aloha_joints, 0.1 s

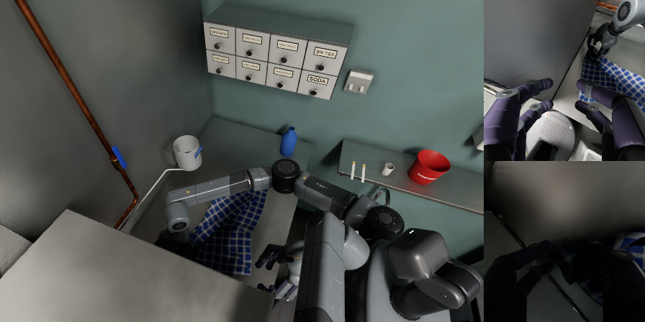R joints 81 25 -84 65 -97 72 -11, 753 -6 38, 19 19 -96, -61 -74 -27, 42, tips 22 -31 176, 22 30 176, -22 30 176, -22 -31 176. L joints 151 26 -101 128 -69 91 27, 357 21 313, 56 26 -79, 42 -91 0, 40, tips 22 30 176, 22 -29 176, -22 -30 176, -22 30 176. Torso joints 648. Camera 364 235 1078, 22 -60 -77, -93 -36 1
[2.638, 0.456, -1.765, 2.233, -1.202, 1.597, 0.476, 0.26, 0.022, 0.030, 0.176, 0.022, -0.029, 0.176, -0.022, -0.030, 0.176, -0.022, 0.030, 0.176, 1.414, 0.437, -1.471, 1.132, -1.687, 1.263, -0.194, 0.28, 0.022, -0.031, 0.176, 0.022, 0.030, 0.176, -0.022, 0.030, 0.176, -0.022, -0.031, 0.176, 0.648]

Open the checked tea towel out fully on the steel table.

[2.638, 0.456, -1.765, 2.233, -1.202, 1.597, 0.476, 0.26, 0.022, 0.030, 0.176, 0.022, -0.029, 0.176, -0.022, -0.030, 0.176, -0.022, 0.030, 0.176, 1.416, 0.437, -1.470, 1.133, -1.687, 1.265, -0.194, 0.28, 0.022, -0.030, 0.176, 0.022, 0.031, 0.176, -0.022, 0.030, 0.176, -0.022, -0.031, 0.176, 0.648]
